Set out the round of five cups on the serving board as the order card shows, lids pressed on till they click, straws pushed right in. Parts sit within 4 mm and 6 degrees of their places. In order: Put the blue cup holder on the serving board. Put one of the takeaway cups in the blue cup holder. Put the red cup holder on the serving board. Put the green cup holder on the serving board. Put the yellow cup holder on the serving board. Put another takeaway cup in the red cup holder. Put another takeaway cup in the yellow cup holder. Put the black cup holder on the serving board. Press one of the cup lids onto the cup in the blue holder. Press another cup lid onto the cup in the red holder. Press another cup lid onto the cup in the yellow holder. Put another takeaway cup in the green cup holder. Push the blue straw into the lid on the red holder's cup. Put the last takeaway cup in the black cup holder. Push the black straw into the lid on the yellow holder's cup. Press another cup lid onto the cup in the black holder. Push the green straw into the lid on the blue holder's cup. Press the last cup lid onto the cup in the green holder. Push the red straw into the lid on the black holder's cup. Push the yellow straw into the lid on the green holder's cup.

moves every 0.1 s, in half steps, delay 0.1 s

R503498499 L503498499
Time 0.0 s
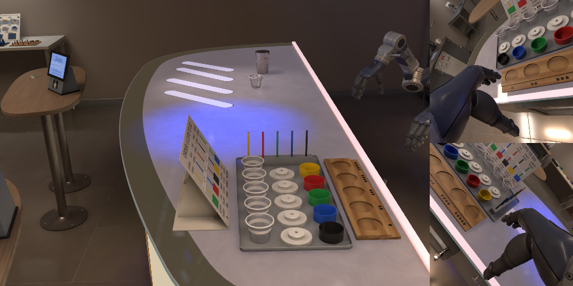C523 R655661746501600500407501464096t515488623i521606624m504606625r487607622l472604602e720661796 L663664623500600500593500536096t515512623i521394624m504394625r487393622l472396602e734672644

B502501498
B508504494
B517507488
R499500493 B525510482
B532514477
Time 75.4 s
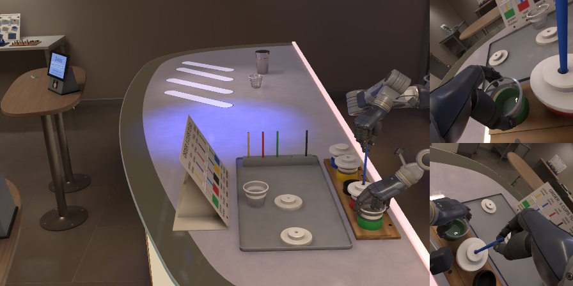C523 R619669627494600496412493453000t515538625i516556626m506545565r490542558l478541553e635657710 L618711598480597512596517521078t515498624i524403625m506408626r490458558l478459552e703711556

R502546501
R501570503e507540517
R501582503499500502500e511548519
R504570502e510542516
R504548502
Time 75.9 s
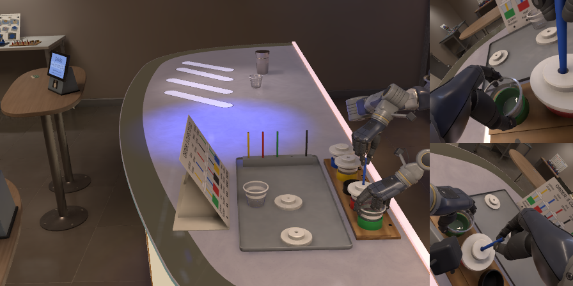C523 R619685627494600496412493453000t515538625i516556626m506545565r490542558l478541553e637668714 L618711598480597512596517521078t515498624i524403625m506408626r490458558l478459552e702711556

R502524501
R502506501
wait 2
Rt501506498i501493498 L502500501t500497501i500504501
R501498503t500502499i500498499 L502498501t500499500i500502500
R501496503t500499500i500501500 Lt500501500i500499500m500499500
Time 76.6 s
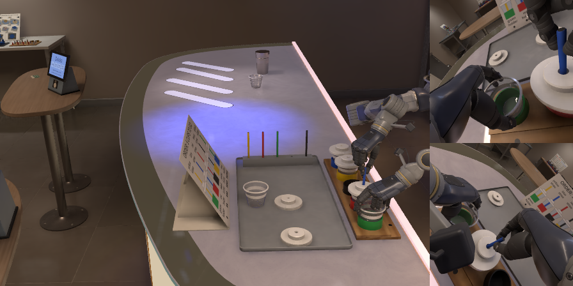C523 R619690627493600496412492453000t515538625i516556626m506545565r490542558l478541553e637670715 L618711598480597512596517521078t515499625i524403625m506408626r490458558l478459552e702711556

R502490501t500498500i500502500 L502498501t500502500i500498500m500497500
R504466502t500497500i499503500 L502496501t500503500i500497500m500496500
R503442504t500496500i499504500 Lt500503500i500498501m500495500
R499440511500502500500t500493500i499508500m500500502r500500502l500500502 L504492502t501512498i499495500m500488500r500500503l501502502
R495452522m500497505 L504484502t501510499i499496499r500500504l501502503
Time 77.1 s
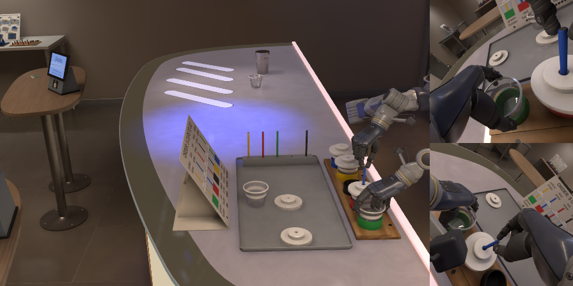C523 R619681628493600496412492454005t515533625i515560626m506545565r490542558l478541553e636664713 L618710598480597512596517521089t514504624i525398625m506403626r490458558l478459552e701711556

R488468546500504500500i500504500m500498505r500499506l500499505e502484530 L501460503r500501503l500501506
R482480565500508500500m500500502e507490553 L500436504r500500502
R478492579500510500500m500500502r500499505l501499504 L493428510t500499500r500500502
R477502585500510500500i500499499m500500502r500500502 L479432514500502500500
R475506584500510500500m500499503r500500501 L458448526499504502500r499500502l501500501
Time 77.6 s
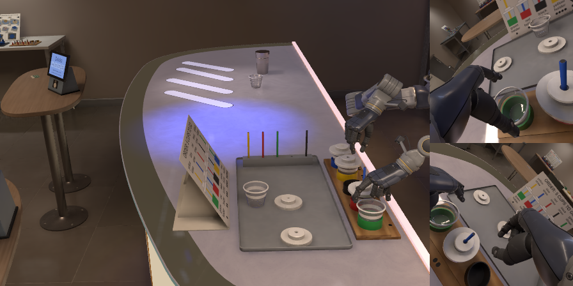C523 R614675643493600497409492460011t515528625i515566626m507543571r490540565l479539559e639664727 L616696599480597512596517521096t515513623i523397625m506394626r490459563l478461558e684701550

R476508582500510500500m500500502r500500501 L437468535499504502500r499500502e422454503
R478508583500510500500m500501502 L420488542500506500500r500500502e433464513
R477508585502510501500 L414504546501508503500e443476525
R477508585502510501500 L411512547501508503500r500501501e449484530
R476508582500510500500 L411514547501506503500r500501501e449482534
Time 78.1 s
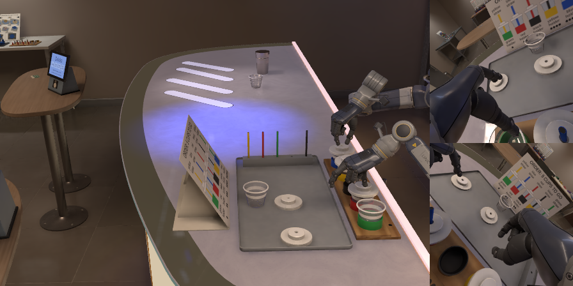C523 R606678666493600497405492469011t515528625i515565625m507543574r490540566l479539559e648670744 L596691610480597513597518515096t515512623i523397625m506394626r490459565l479461559e666692555

R476508582500510500500 L411514547500506504500e451480535
R476508582500512500500 L411516547500506504500e451480538
R476508582501512498500 L409514546501508503500e451478543
R476508582503510499500 L409514546501508503500e454476546
R476508582502510501500 L409516546500506504500e457474550
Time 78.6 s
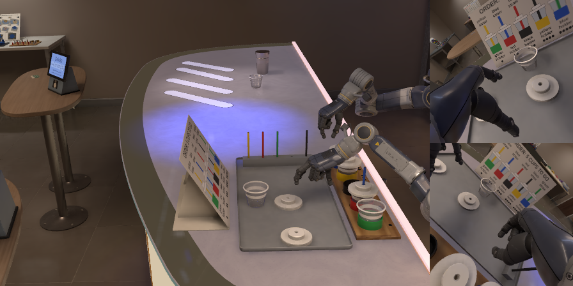C523 R599680690493600498403493479011t515528625i515565625m507543574r490540566l479539559e659675755 L570695623481597515598518509096t515512623i523396625m506394626r490460566l479461559e651685566

R476508582499510502500 L412516545500506504500
R479506581499510502500 L412514545500508504500
R479508581502510501500e531504523 L410514544500506504500
R476508578502510501500e528500521 L411516542501506503500
R478506574500510500500 L415516540501506503500
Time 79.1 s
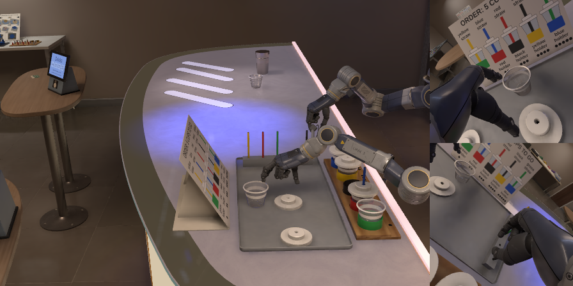C523 R592683713493600499401493488011t515528625i515565625m507543574r490540566l479539559e668677763 L544699637480597516598520502096t515512623i523396625m506394626r490460566l479461559e640675584

R483504563500508500500 L427512533500506504500
R487504547502506501500 L443510525
R494502524502504501500 L469506511
R502498505 L493502501
L502500492499500502500
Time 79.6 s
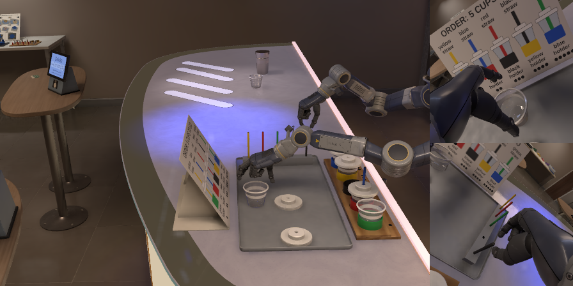C523 R587684726493600500400493494011t515528625i515565625m507543574r490540566l479539559e671678764 L529702645480596517598520499096t515512623i523396625m506394626r490460566l479461559e635666600

L502500492
hold
hold
hold
hold
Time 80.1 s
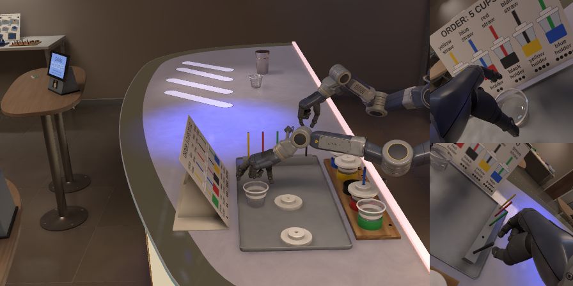C523 R587684726493600500400493494011t515528625i515565625m507543574r490540566l479539559e671678764 L528702644480596517598521498096t515512623i523396625m506394626r490460566l479461559e635666601

R502498496 L505498494
R501498494 L508498493
hold
hold
hold
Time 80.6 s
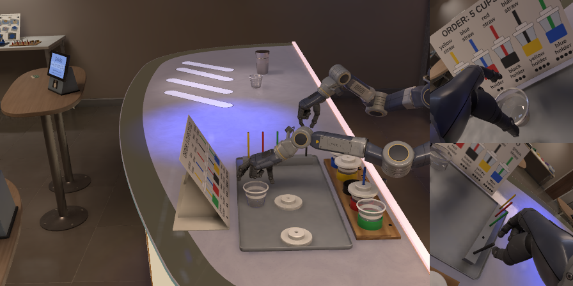C523 R587684725493600500400493494011t515528625i515565625m507543574r490540566l479539559e671678764 L529702644480596517598521499096t515512623i523396625m506394626r490460566l479461559e636667599

R503520499 L504526497
R503540499498502499500 L504550497502502501500
R501542498 L504552497
R501532498e510516498 L502538496
R504516497 L504520497
